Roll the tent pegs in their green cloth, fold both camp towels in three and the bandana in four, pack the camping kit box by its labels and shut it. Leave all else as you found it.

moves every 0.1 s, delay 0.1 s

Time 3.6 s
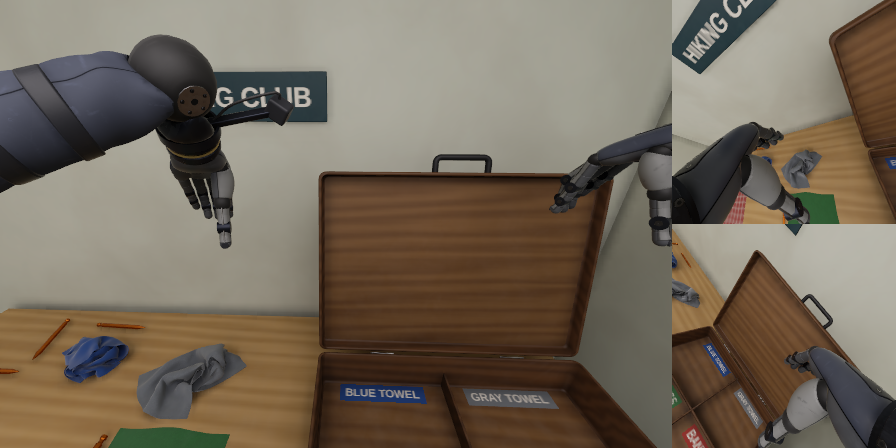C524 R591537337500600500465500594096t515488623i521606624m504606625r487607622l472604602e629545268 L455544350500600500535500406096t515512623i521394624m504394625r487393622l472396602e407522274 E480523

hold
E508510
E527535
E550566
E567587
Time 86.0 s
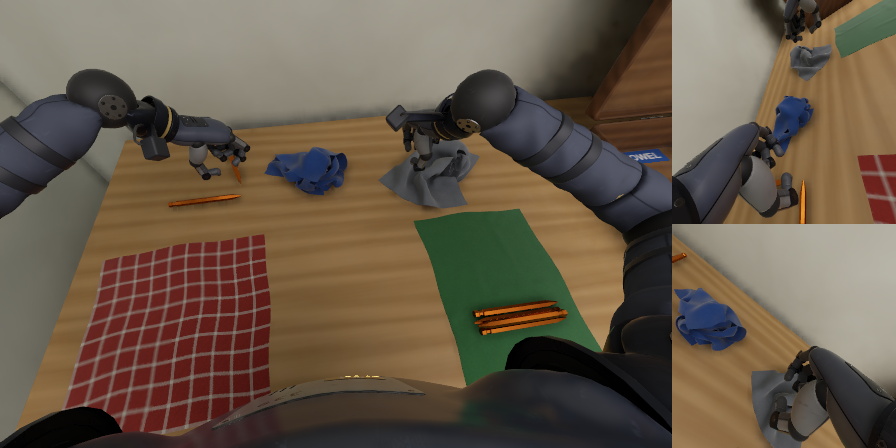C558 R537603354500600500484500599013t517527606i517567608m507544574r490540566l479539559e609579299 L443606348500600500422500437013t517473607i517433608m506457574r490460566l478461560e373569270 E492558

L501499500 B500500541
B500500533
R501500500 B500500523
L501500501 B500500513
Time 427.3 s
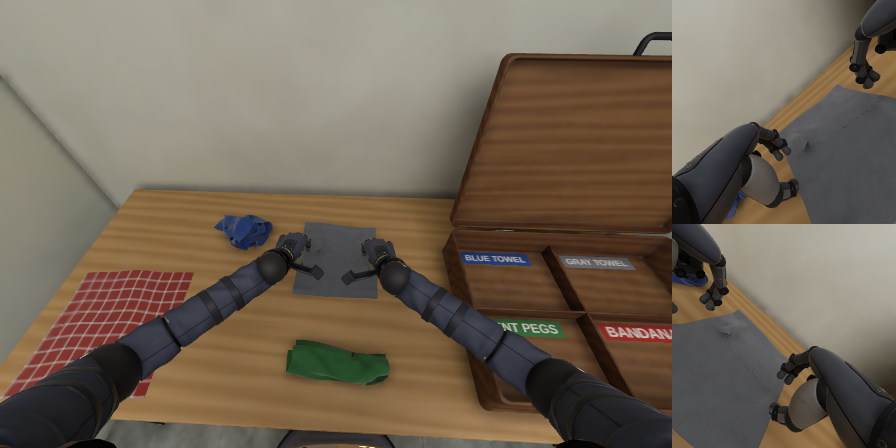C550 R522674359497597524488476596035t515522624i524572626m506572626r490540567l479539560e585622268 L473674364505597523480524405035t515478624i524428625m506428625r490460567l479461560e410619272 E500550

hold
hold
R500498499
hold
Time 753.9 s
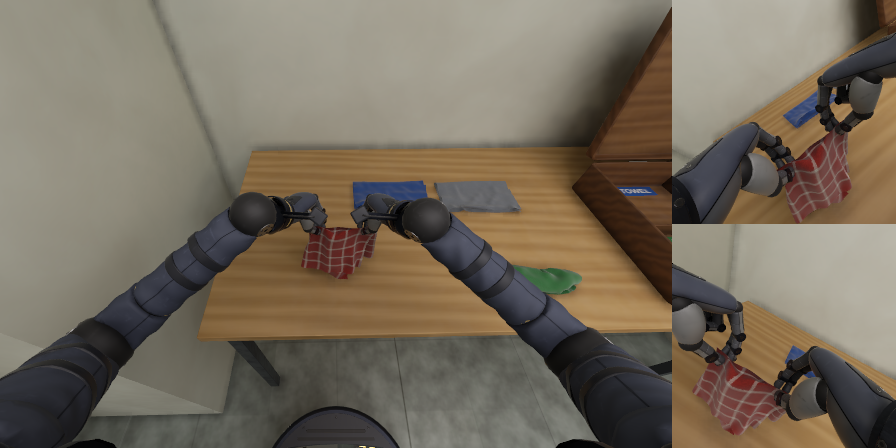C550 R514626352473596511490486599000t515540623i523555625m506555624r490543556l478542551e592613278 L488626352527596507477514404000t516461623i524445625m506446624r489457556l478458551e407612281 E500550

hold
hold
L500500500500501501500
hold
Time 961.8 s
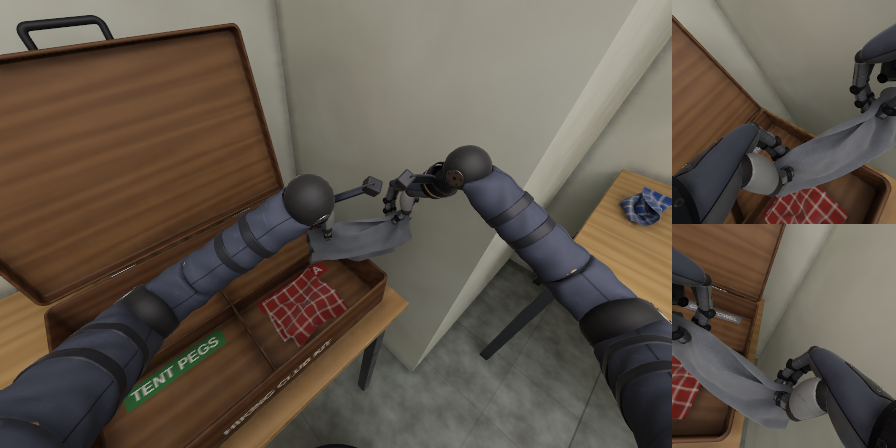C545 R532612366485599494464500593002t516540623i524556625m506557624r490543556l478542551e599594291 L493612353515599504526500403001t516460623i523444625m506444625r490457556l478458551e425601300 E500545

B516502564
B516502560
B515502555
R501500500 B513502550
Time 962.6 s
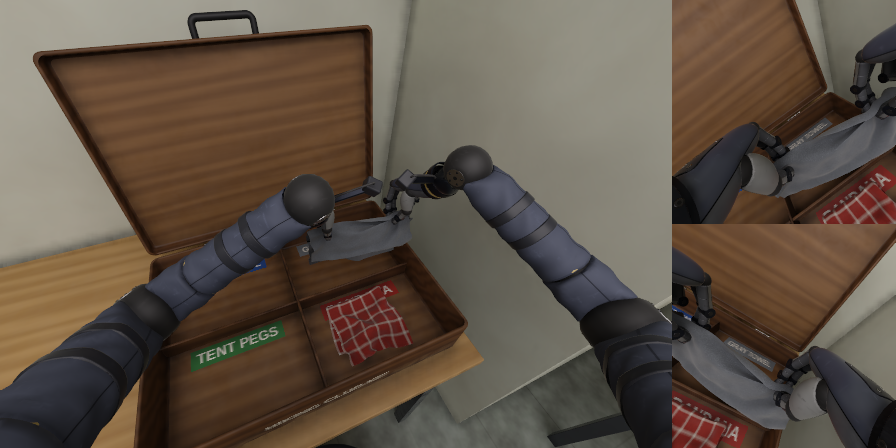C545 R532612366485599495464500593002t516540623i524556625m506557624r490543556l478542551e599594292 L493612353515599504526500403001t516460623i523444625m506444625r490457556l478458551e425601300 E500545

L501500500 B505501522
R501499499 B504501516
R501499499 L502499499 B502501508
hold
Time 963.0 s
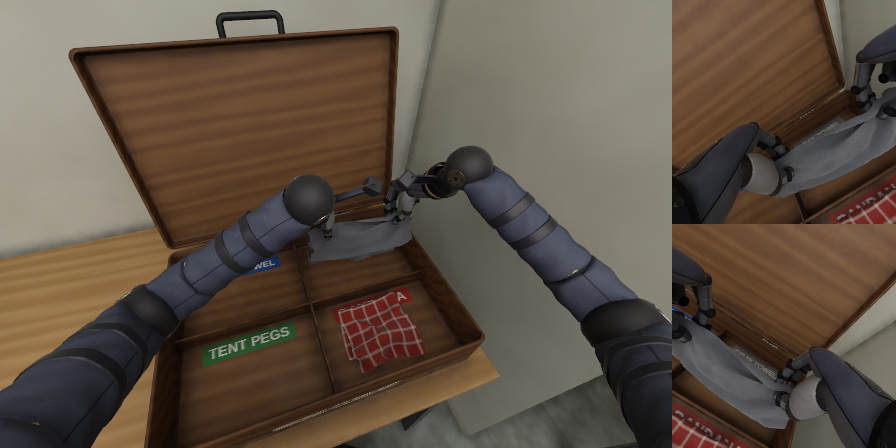C545 R532612366485599494464500593002t516540623i524556625m506557624r490543556l478542551e600594291 L494612353515599504526500403001t516460623i523444625m506444625r490457556l478458551e426601300 E500545

hold
hold
R500500500
hold
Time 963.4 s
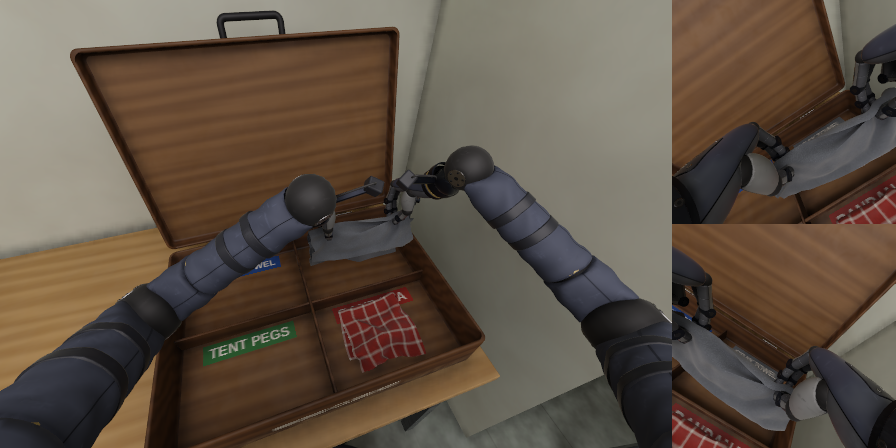C545 R532612366485599495464500593002t516540623i524556625m506557624r490543556l478542551e600594291 L494612353515599504526500403001t516460623i523444625m506444625r490457556l478458551e426601300 E500545

hold
L500500500
hold
hold
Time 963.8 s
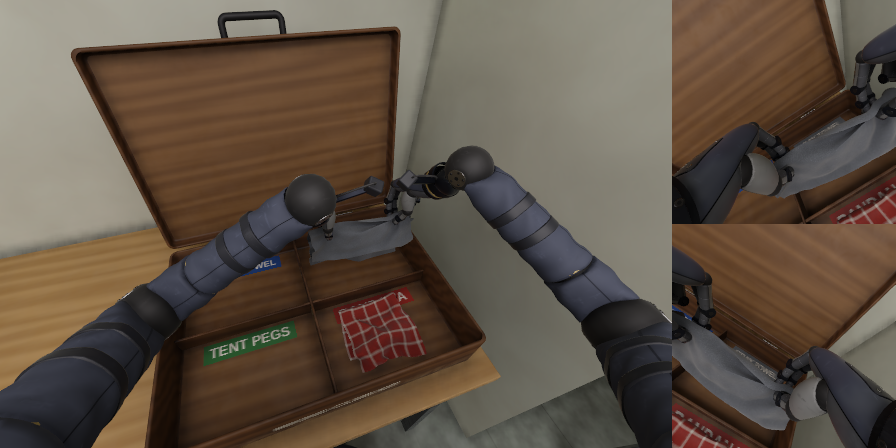C545 R532612366485599495464500593002t516540623i524556625m506557624r490543556l478542551e600594291 L494612353515599504526500403001t516460623i523444625m506444625r490457556l478458551e426601300 E500545

B500500500
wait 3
R501507500 L501507500
R501515500 L501515500
R501519500 L501519500
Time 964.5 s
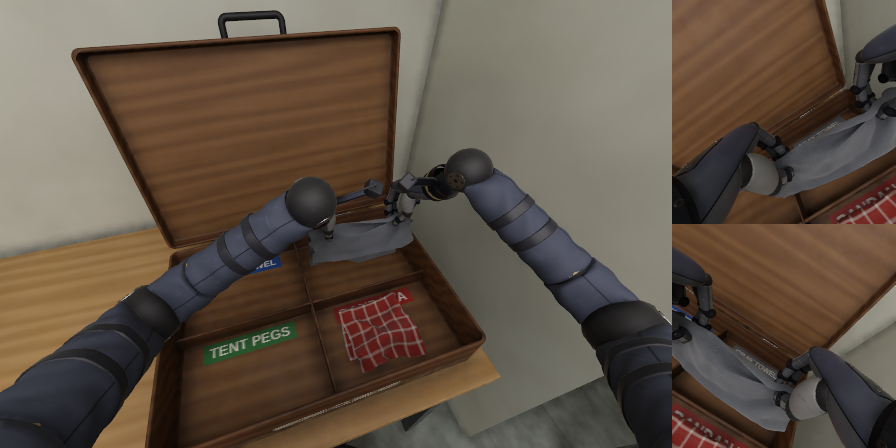C545 R533615366485599495464500593002t516540623i524556625m506557624r490543556l478542551e600596290 L494615353515599504526500403001t516460623i523444625m506444625r490457556l478458551e426603299 E500545

R501518500 L501518500
R502518500 L501518500
R502518500 L502518500
R501518500 L502518500
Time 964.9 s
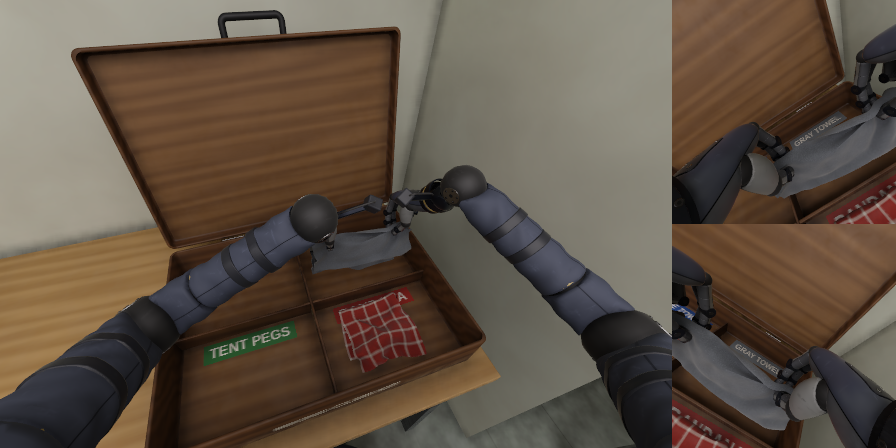C545 R533623366485599494464500593002t516540623i524556625m506557624r490543556l478542551e600599288 L494623353515599504526500403001t516460623i523444625m506444625r490457556l478458551e425606296 E500545

R501518500 L501518500
R501518500 L501518500
R501518500 L501518500
R501517500 L501517500
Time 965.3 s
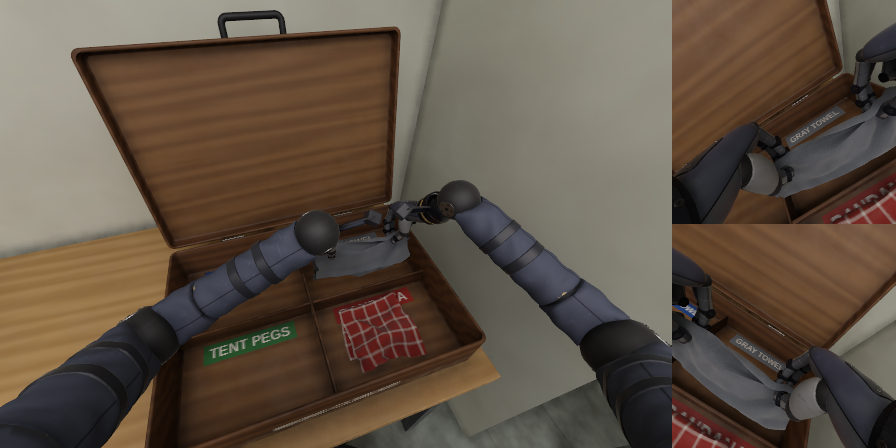C545 R534631366485599494464500593002t516540623i524556625m506557624r490543556l478542551e600602285 L495631354515599504526500403001t516460623i523444625m506444625r490457556l478458551e425609294 E500545

R501516499 L500517499e497503496
R500517499 L500517499
R500517499 L500516499
R500516499 L500517499
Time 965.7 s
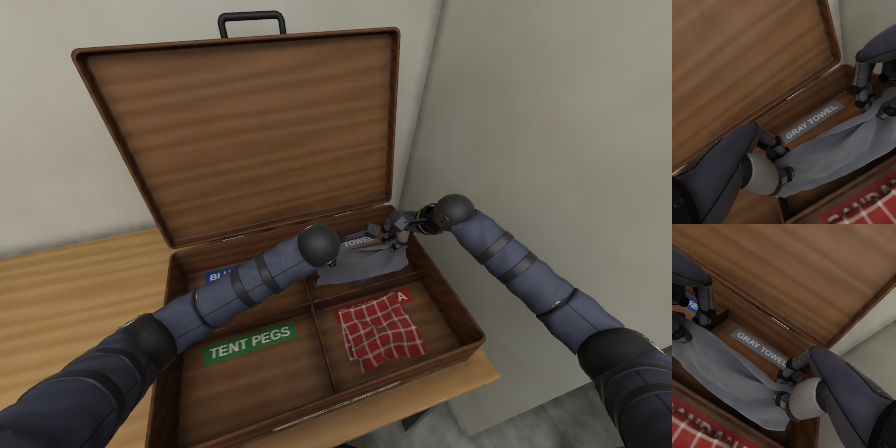C545 R534639366485599495464500593002t516540623i524556625m506557624r490543556l478542551e599604283 L495639353515599504526500403001t516460623i523444625m506444625r490457556l478458551e424611291 E500545

R500517500 L499517500
R499517504499500499500 L498517503
R497517507498500499500 L498516507499500499500
R496516509498500499500 L497517509498500499500
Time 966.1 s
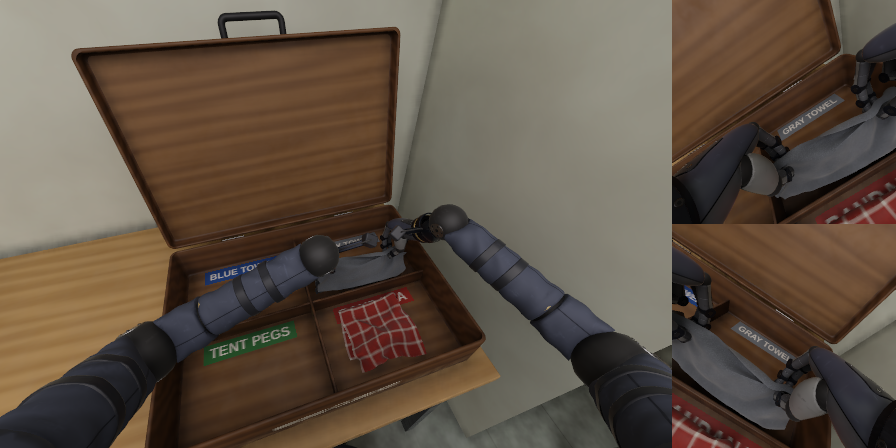C545 R533646368486599493464502593002t516540623i524556625m506557624r490543556l478542551e596606284 L495646355515599503526499403001t516460623i523444625m506444625r490457556l478458551e424613289 E500545

R497516509498500499500 L497516509498500499500
R497514509498500500500 L497514509498500499500
R497512510498500500500 L497511510498500499500
R497510511498500499500 L496510511498500499500
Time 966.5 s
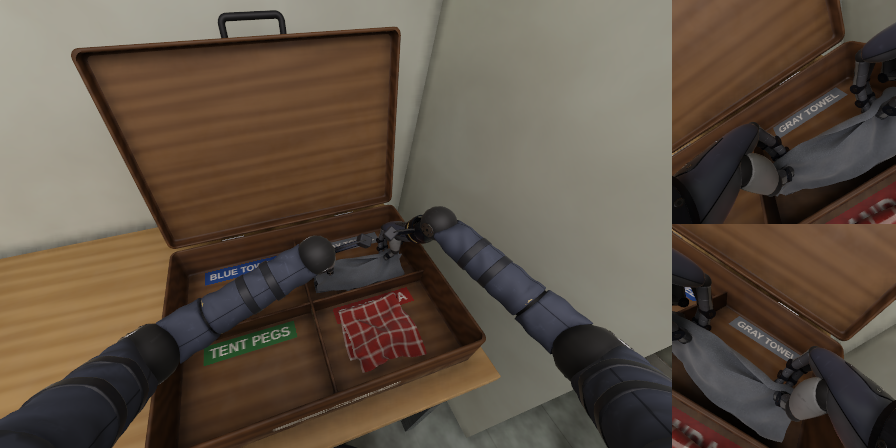C545 R532653372487599489464505593002t516540623i524556625m506557624r490543556l478542551e591607287 L493653359517599500526495404001t516460623i523444625m506444625r490457556l478458551e425613289 E500545

R496510511 L496510512498500500500
R496510511498500499500 L496511511498500500500
R496511511 L496511511498500499500
R496511512498500499500 L496511512498500499500e502496505
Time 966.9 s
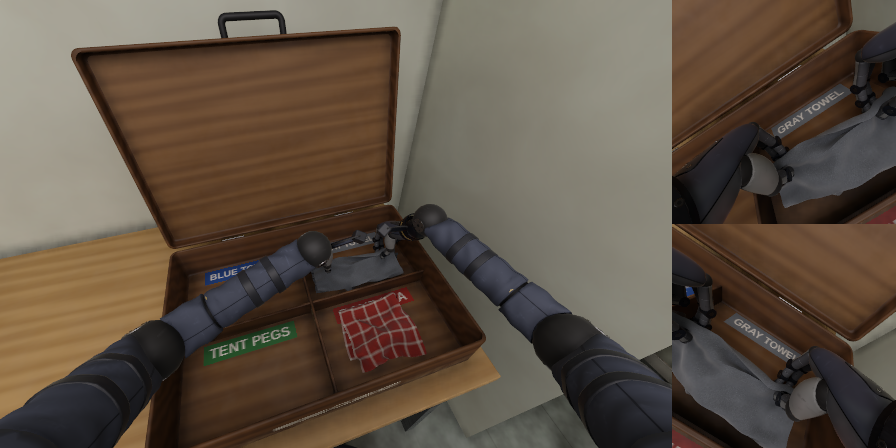C545 R531658376488598486464509593002t516540623i524556625m506557624r490543556l478542551e585606291 L492658364517598496526492404001t516460623i523444625m506444625r490457556l478458551e426613290 E500545

R496511513498500499500 L496511513498500499500
R496511515498500499500 L495511514498500499500
R495511514 L495511514
R496510512 L495509513499499500500
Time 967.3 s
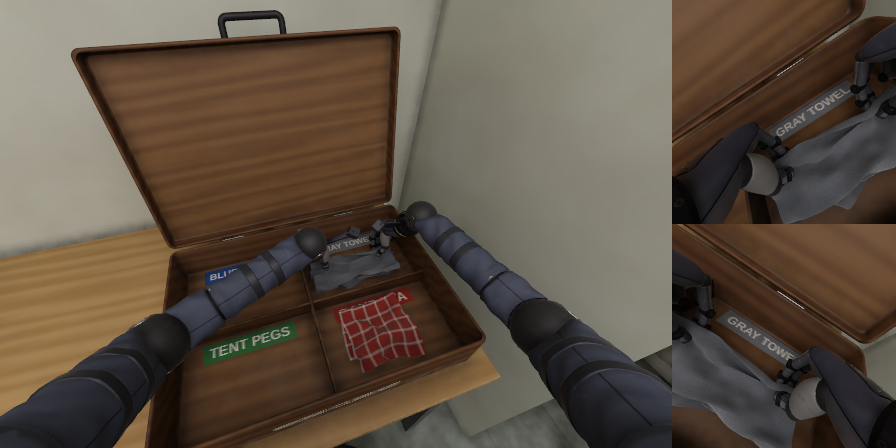C545 R529663382489598483464512592002t516540623i524556624m506557624r490543556l478542551e577604296 L490663370519598493526488404001t516460623i523444625m506444625r490457556l478458551e428611293 E500545

R497507511500501500500 L496507511
R497506510 L497506510
R497505510 L497505509
R498503506 L498503506
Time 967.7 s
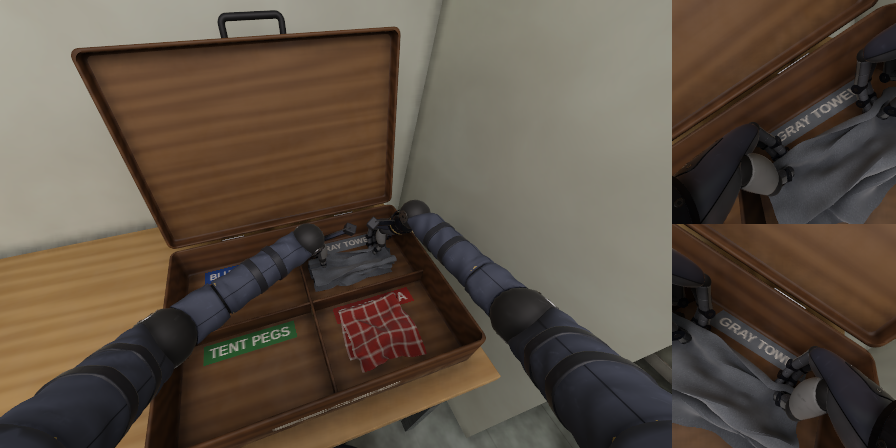C545 R527666387489598483464512593002t516540623i524556624m506557624r490543556l478542551e570602300 L488665374519598493526488404001t516460623i523445625m506444625r490457556l478458551e431610294 E500545

hold
hold
hold
hold
R500503500504500501500 L499503499504500501500
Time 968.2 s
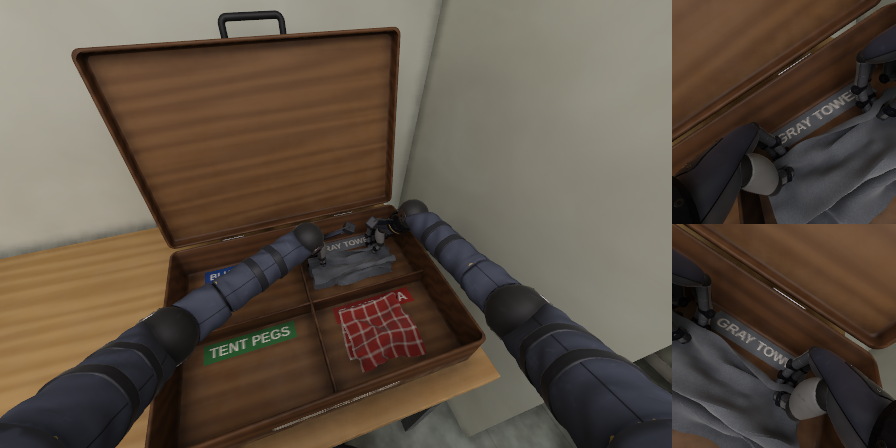C545 R527666388489598483465512593002t516540623i524556625m506557624r490543556l478542551e570602301 L488666375519598493526488404001t515460623i523445625m506444625r490457556l478458551e431610295 E500545

R500504499507500502500 L500505499507500502500
R501503498 L500504499505500502500
hold
R500504501500500500500
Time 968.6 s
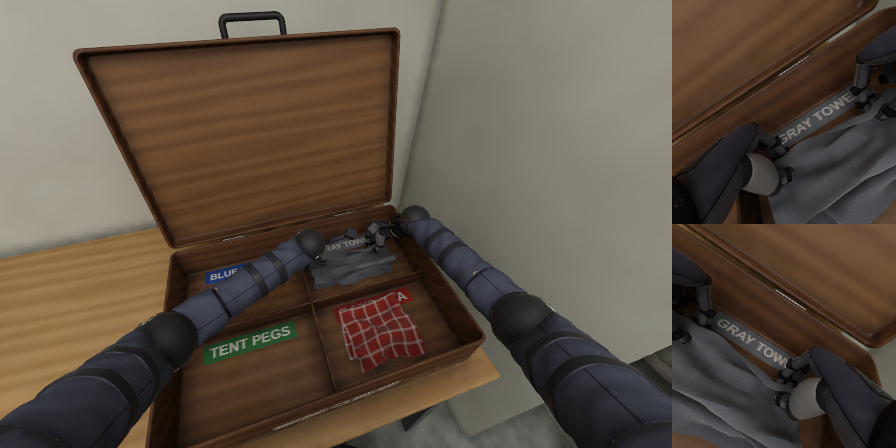C545 R527666388487599490464505593002t516540623i524556624m506557624r490543556l478542551e572605299 L488666375517599500526495404001t515460623i523445625m506444624r490457556l478458551e430611294 E500545

R500503501 L499504501
hold
R500503503501500500500t500505498i499498499m500498499r500499502l500499501 L498504504501500501500t501494498i500503499m500503499r500501502l500500501
R499502506502500501500t499497500i500503500m501503500r500497506l501499503 L498504506502500501500t500502500i500497500m500497500r500501503l500501503
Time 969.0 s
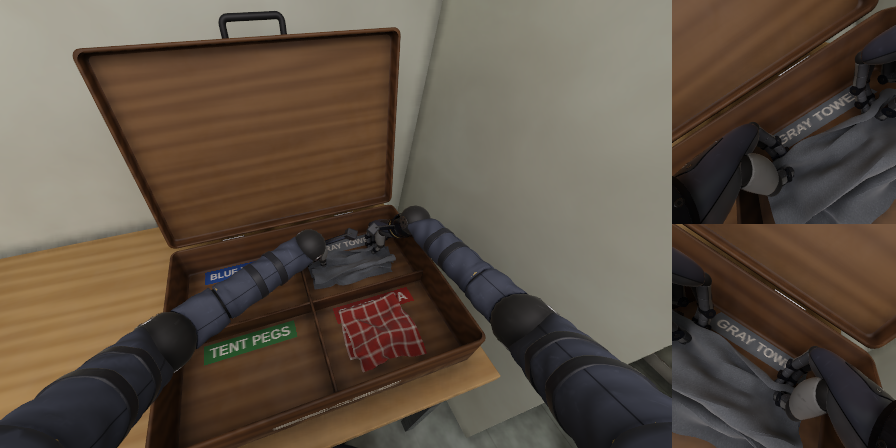C545 R527666388487599490464505593002t516540623i524556624m506556624r490543556l478542551e572605298 L488666375517599500526495404001t515461623i523445625m506444624r490457556l478458551e430611294 E500545

R499502505t499492501i500507501m501506501r500498508l501497506 L498504505t500508501i500492500m500493501r500502508l501503506
Rt498491502i500507501m501507501r500499507l501498507 Lt499508501i500492500m500492501r500501505l501502506
Rt499492502 Lt499507500i501494500
Rt499493501m500504501r500500502l500500502 Lt499506500i500498500r500500502
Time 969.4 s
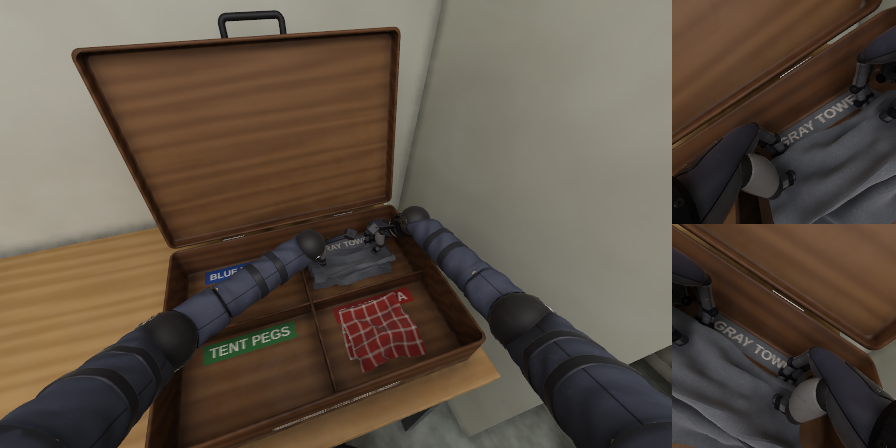C545 R526667389486599492464503593014t516533624i524563625m506561624r490541564l479539558e572605298 L488666377516599501526497404015t516468624i523437625m506438625r490459563l479461557e430611293 E500545

R500501500t499492500i500502500m500505501l500500501 L500501500t499507500i500498500m500495500l500500502
R499501503t499488500i500507500m499511501 L499501503t499511500i500494500m500490500r500500502
R498501506t499489500i500506500m500512501 L498501506t499511500m500489500r500500502
R498501505t499492500m500511501 L499501505m500491501
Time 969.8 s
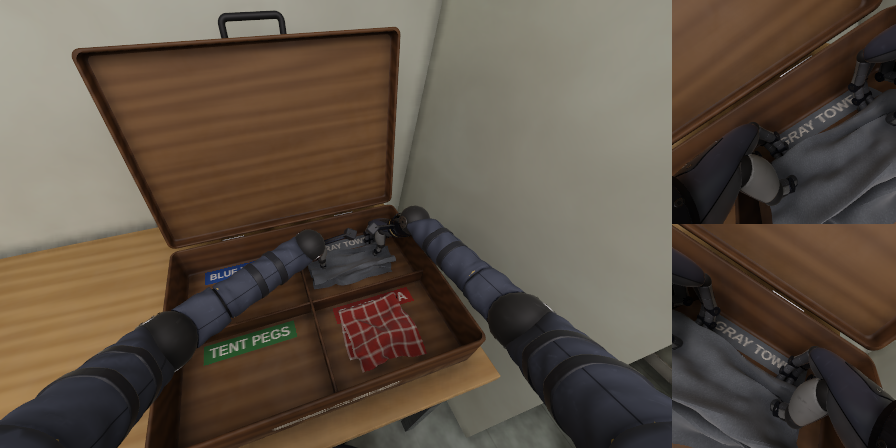C545 R526667390486599492464503593030t515523624i524568625m506567624r490541566l478539559e570604299 L487667377516599501526497404030t515477624i524432625m506432624r490459565l478461560e431611294 E500545

Rm500508502 Lm499494501
Rt500499500
Rt500501500 Lt500498500m500496501
Rt501505500 Lt501495500m500497502
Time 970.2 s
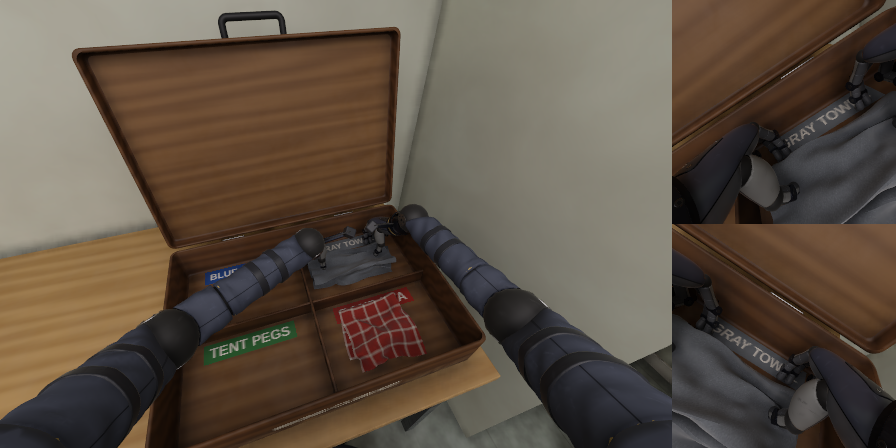C545 R526666391486599492464503593039t514517624i524570625m506572625r490541566l478539559e570604300 L487667378516599501526497404039t514482624i524430625m506427624r490459566l478461560e431611294 E500545

Rt501505500 Lm501498502
Rm500504502
Rt500502500 Lm501499501
Rm501503502 Lm500499501
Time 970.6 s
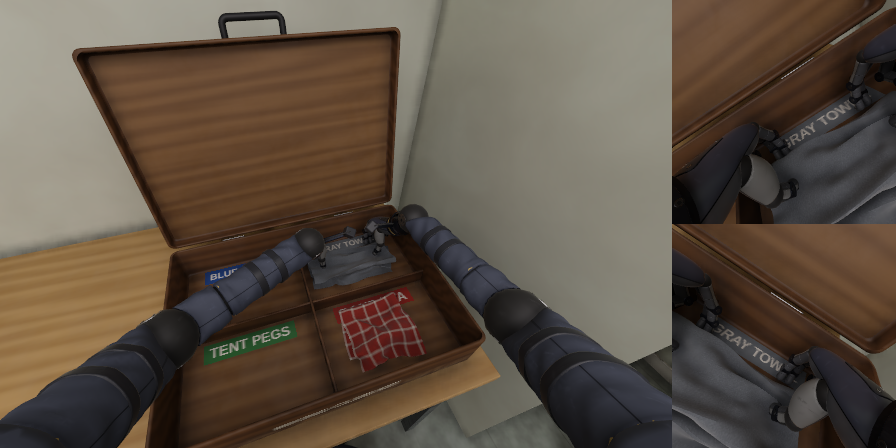C545 R526666391486599492464503593033t515523624i524570625m506572625r490541566l478539559e570604300 L487666378516599502526497404033t515478624i524430625m506428625r490459566l478461560e431611294 E500545

hold
R499499500501500500500t500497500i500504500m501507501 L500499500501500500500t500503500i500496500m500495501
R499488499505500501500m500508501 L501488499505500502500m500494501
R500481499507500502500t500497500 L501480499507500502500
R501485498m500498499 L501485499505500501500m500501499
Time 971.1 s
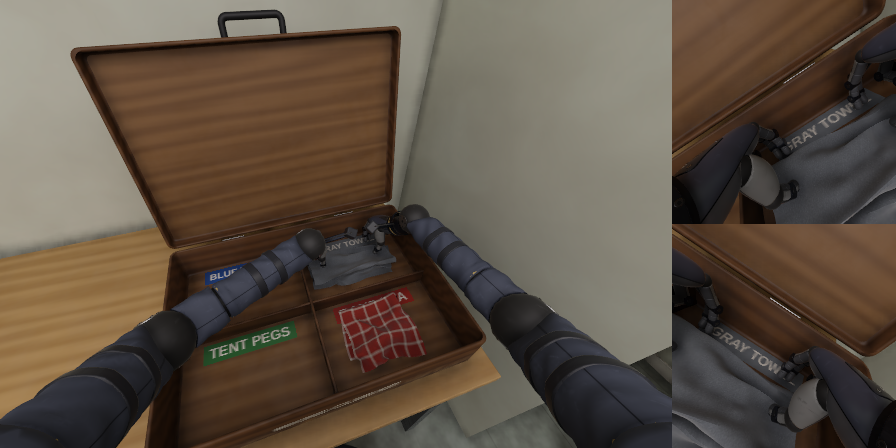C545 R526662391485599498464496593042t515520624i524574625m507579626r490541566l478539559e574605296 L487662378514599508526504404041t515480624i524426625m506423626r490459566l478461560e429611293 E500545

R500495499501499501500m500496499 Lm500503499
Rm500496499
R500501501500500500500
hold
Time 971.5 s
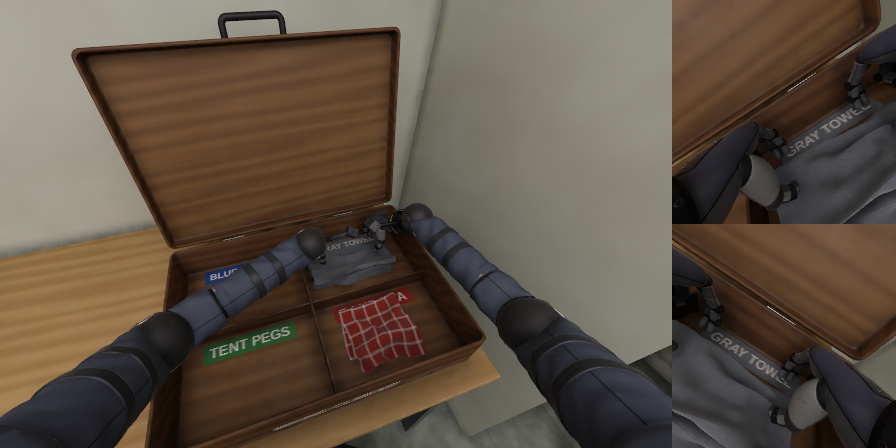C545 R526661390484599499464495593040t515519624i524574625m507575625r490541566l478539559e575605296 L487661378514599509527505404040t515480624i524426625m506425625r490459566l478461560e429611293 E500545

hold
hold
R501482495507500502500t500498500i500502500m500501500e519503490 L502482495506501502500t500502500i500498500m500498500e491498500
R502467491512500504500t500490500i500510500m500510500 L503467491512500504500t500510500i500490500m500490500e487498498
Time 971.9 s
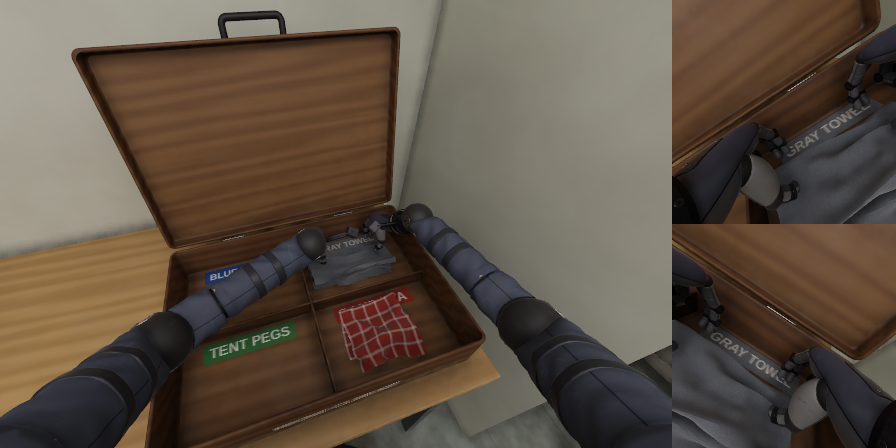C545 R526658390483599503464491593041t515519624i524574625m507575625r490541566l478539559e579606294 L488658377513598513526509404040t515481624i524425625m506425625r490459566l478461560e427611292 E500545

R502475491508500503500 L503475492509500503500
R501491495503500502500 L502492496
hold
hold
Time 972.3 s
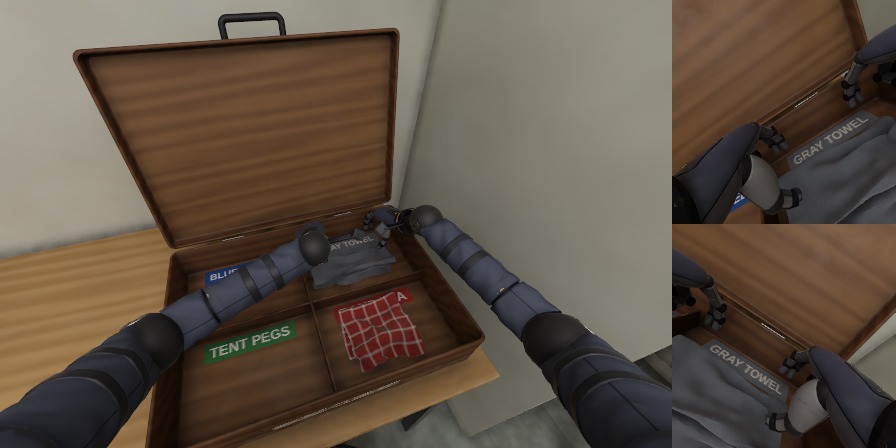C545 R526652388480597511464482592059t515510625i524584625m507584625r490541566l478539559e584607291 L488652376510597520525517405059t515490624i524416625m506416625r490459566l478461560e425611293 E500545

hold
hold
R500498499
hold
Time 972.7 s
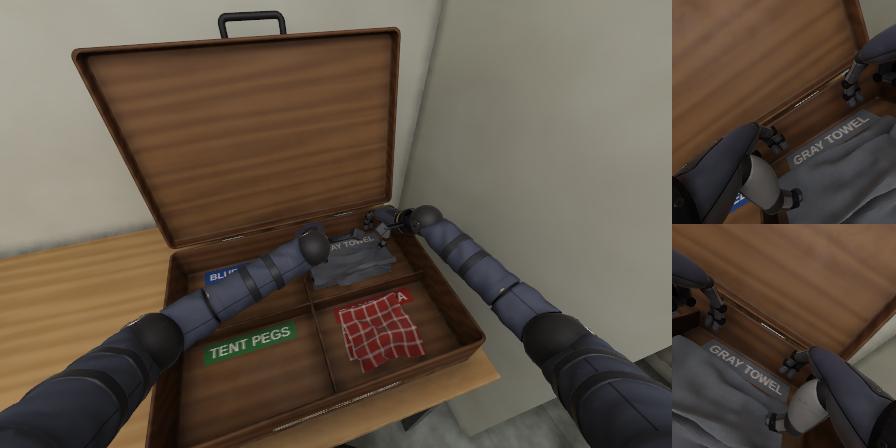C545 R526651388480597511464482592060t515510624i524584625m507584625r490541566l478539559e584607291 L488652376510597520525517405059t515490624i524416625m506416625r490459566l478461560e425611292 E500545

hold
hold
hold
L500499499
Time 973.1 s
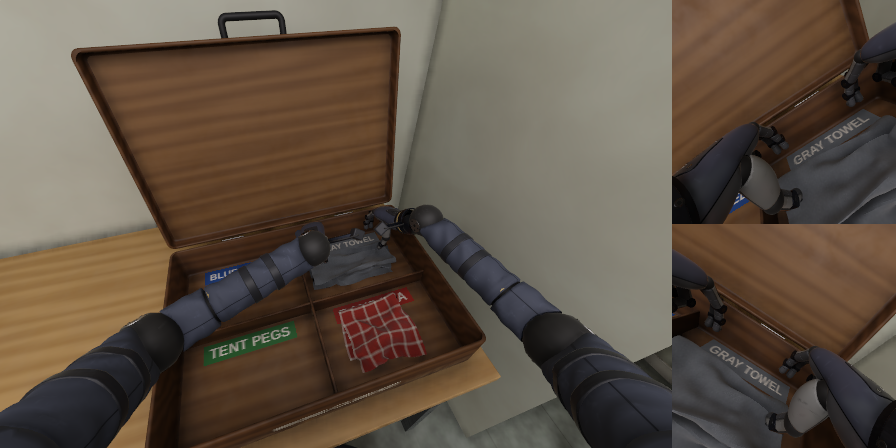C545 R526651388480597511464483592060t515510624i524584625m507584625r490541566l478539559e584607291 L488652376510597520525517405059t515490624i524416625m506416625r490459566l478461560e425611292 E500545

R501503498501500500500 L500502497501500501500
R501508497503500500500 L501509495503500501500
R502513495504500501500 L502514492504500501500
R502514494504500502500 L503515490504500501500
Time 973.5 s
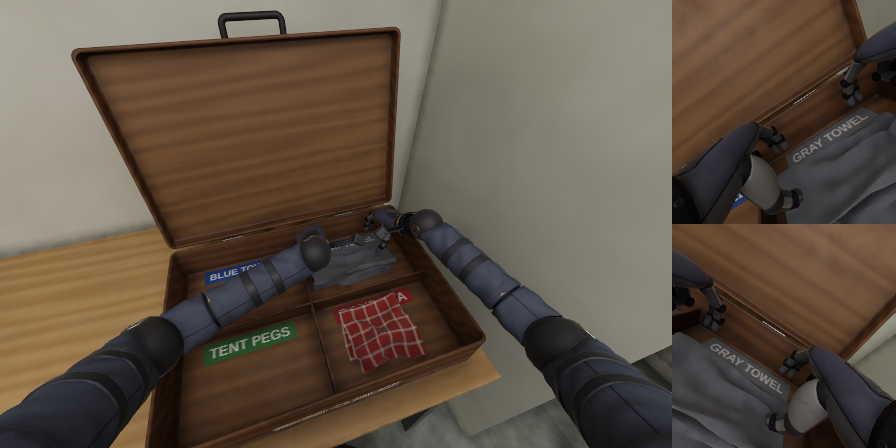C545 R527655387479597514465479591060t515510624i524584625m507584625r490541566l478539559e585609288 L489655374509597524525521405059t515490624i524416625m506416625r490459566l478461560e425613290 E500545

R502513495503500501500 L503513493504500501500
R501513497 L502514496
R500514498 L500514498
R500515499 L500514499
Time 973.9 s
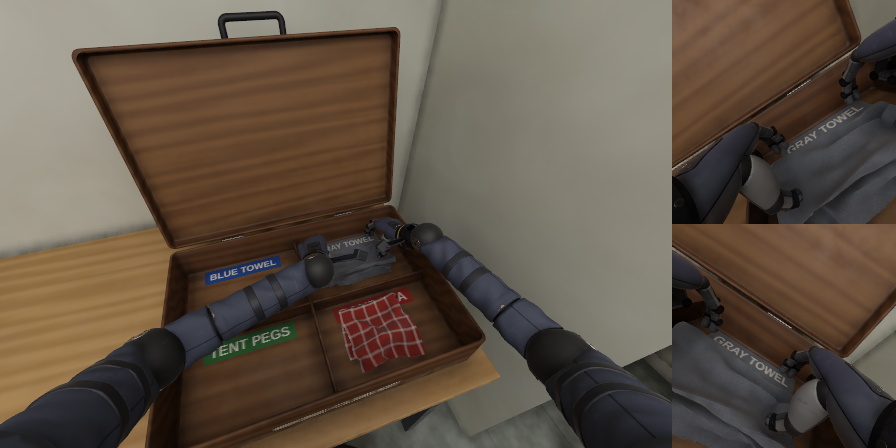C545 R527660386478596517465476591060t515510624i524584625m507584625r490541566l478539559e584612286 L489661372508596527525524406059t515490624i524416625m506416625r490459566l478461560e426616287 E500545

R500511499 L500510499
L500505499
hold
R500500500
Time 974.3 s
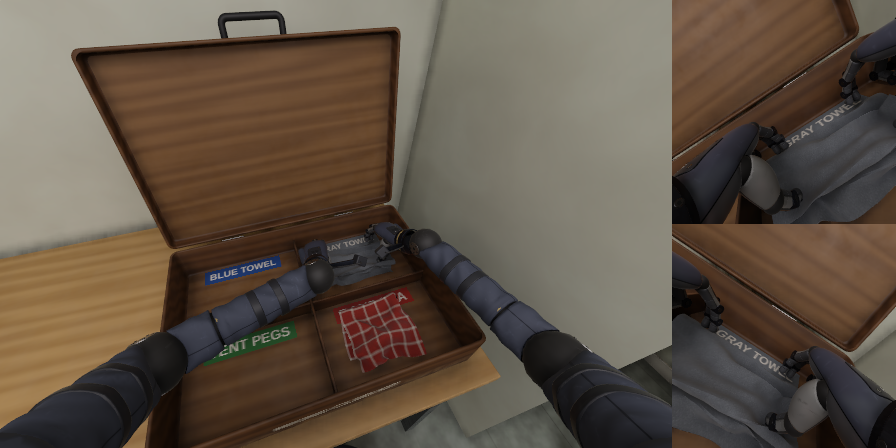C545 R527663386478596517465476591060t515510624i524584625m507584625r490541566l478539559e584612286 L489664372508596527525524406059t515490624i524416625m506416625r490459566l478461560e427616287 E500545

L500500500
R500500499 L500500499
R501499496 L501500497
R502500494 L502500495
R502500494 L502499494
R502500494 L502500494
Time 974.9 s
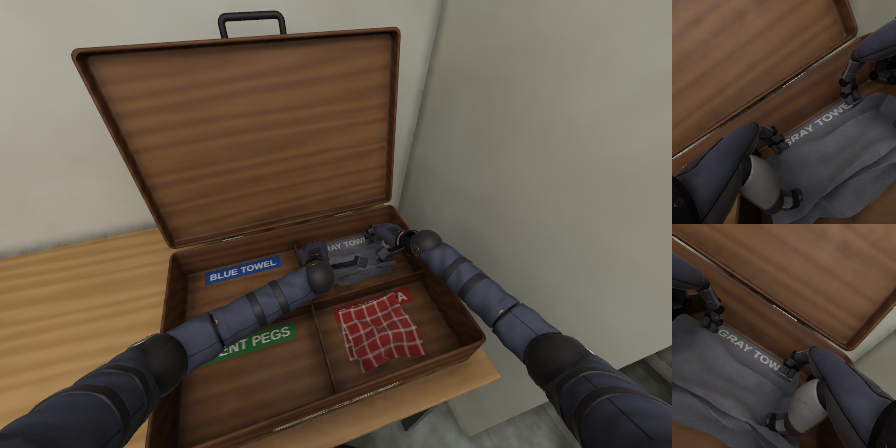C545 R528663384478596517465476591060t515510624i524584625m507584625r490541566l478539559e585613284 L490664370508596527525524406059t515490624i524416625m506416625r490459566l478461560e427617286 E500545

R502500494 L501500495
R502500494 L502500495
R502500494 L502500494e498500501
R502500495
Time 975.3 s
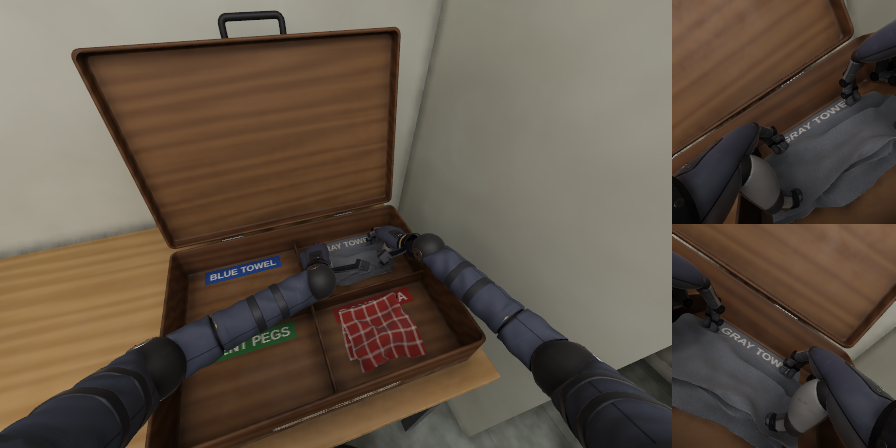C545 R529663381478596517465476591060t515510624i524584625m507584625r490541566l478539559e587614282 L491664368508596527525524406059t515490624i524416625m506416625r490459566l478461560e426617285 E500545

L500499499
hold
hold
hold
L500500499
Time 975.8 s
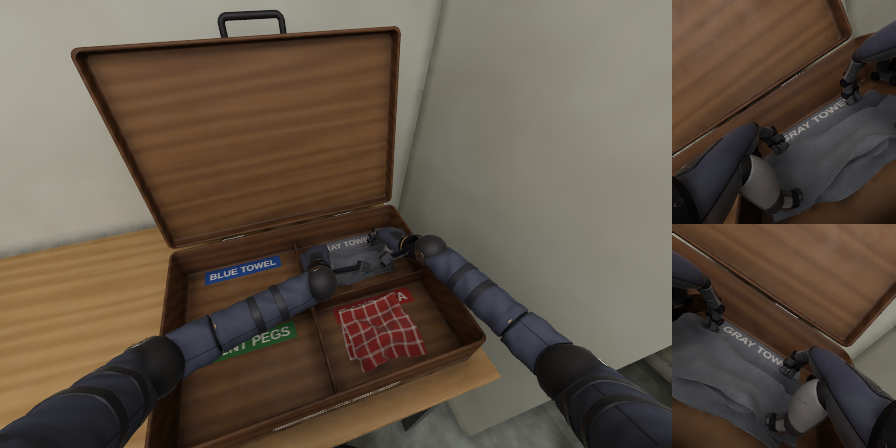C545 R529663380478596517465476591060t515510624i524584625m507584625r490541566l478539559e588614281 L491664367508596527525524406059t515490624i524416625m506416625r490459566l478461560e426617285 E500545

hold
hold
R499501500
hold
R500500500
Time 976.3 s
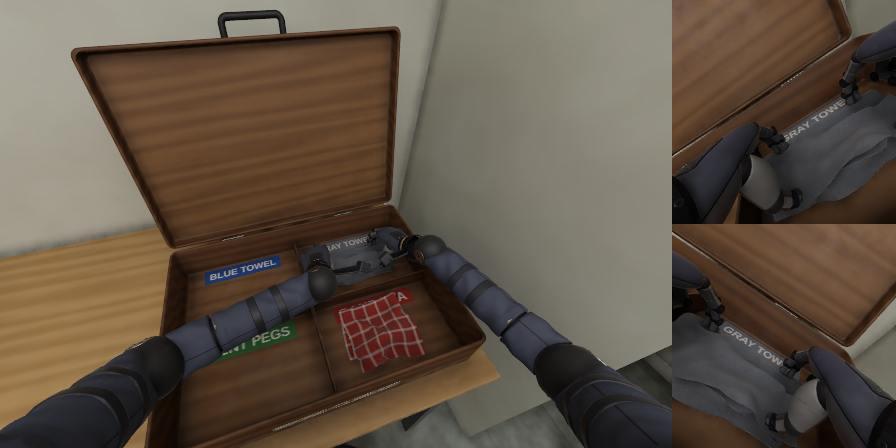C545 R529663381478596517465476591060t515510624i524584625m507584625r490541566l478539559e587614281 L491664367508596527525524406059t515490624i524416625m506416625r490459566l478461560e426617285 E500545

hold
Rt500497500i500503500m500503500 Lt500503500i500497500m500497500
R500500501 L500500502
R499500502i500503500 L499500503
R499500502 Li500499500
Rt500499500
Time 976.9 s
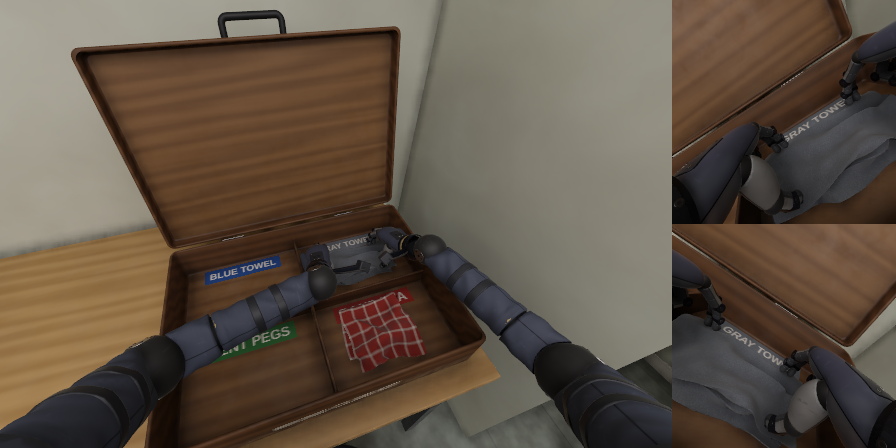C545 R529663381478596517465476591065t515507625i524587626m507587625r490541566l478539559e587614282 L491664368508596527525524406065t515493624i524413625m506413625r490459566l478461560e426617286 E500545

hold
hold
R499501500498500500500 L500501500498500500500
R499502501496500499500 L500502501496500499500
R500502501495500498500 L500502501495500498500
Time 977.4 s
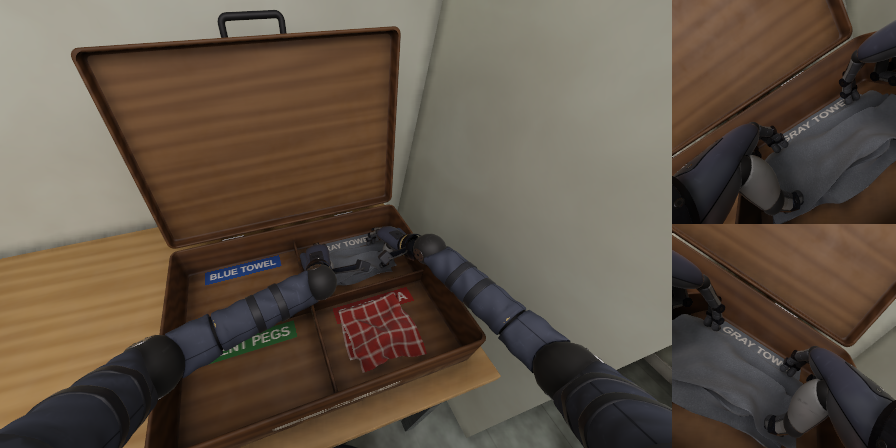C545 R528664381478597515465478591066t515506625i524587626m507587625r490541566l478539559e586613283 L491664368508596525525522406065t515493624i524413625m506413625r490459566l478461560e426617286 E500545

R500502501495500498500 L500502501495500498500
R499501501495500498500 L500502501495500498500t500501501
R500502501495500498500 L500502501495500498500
R500502501495500499500 L499502501495500499500
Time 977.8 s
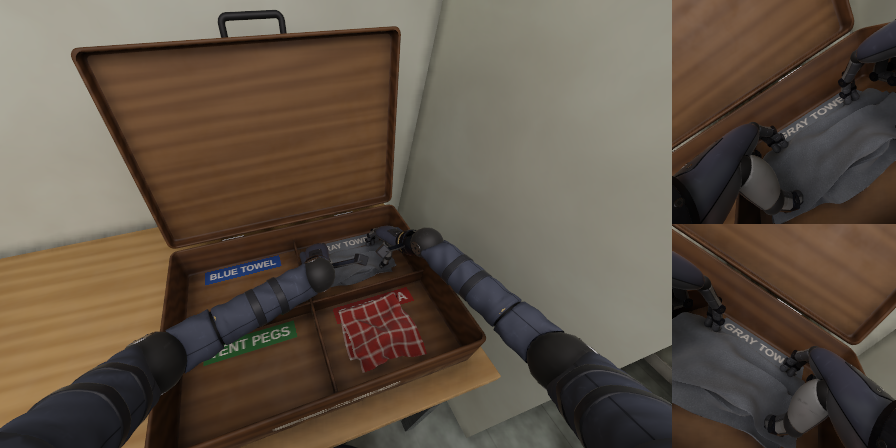C545 R528664381481598507464486592066t515507625i524587626m507587625r490541566l478539559e584612286 L491665368511598517526514404064t515493624i524413625m506413625r490459566l478461560e427616287 E500545

R499502501495500499500 L499503501494500499500t500502500
R499503501495500498500 L500503501494500498500t500503500
R500502501495500498500 L500503501495500498500
hold
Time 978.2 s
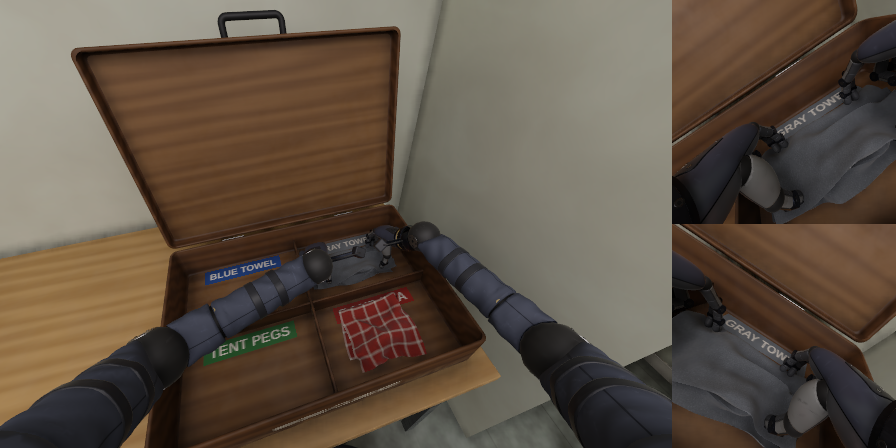C545 R528665382484599500464494593066t515507625i524587626m507587625r490541566l478539559e582610290 L491666368514599509526505404065t515493625i524413625m506413625r490459566l478461560e427615289 E500545

hold
R500500500
Lt499502499
Rt500496500i500503500m500503500 Lt499506499i500496500m500497500
R499500502499500500500t500493500i500505500m500505500 L499501502t499509499i500494500m500495500
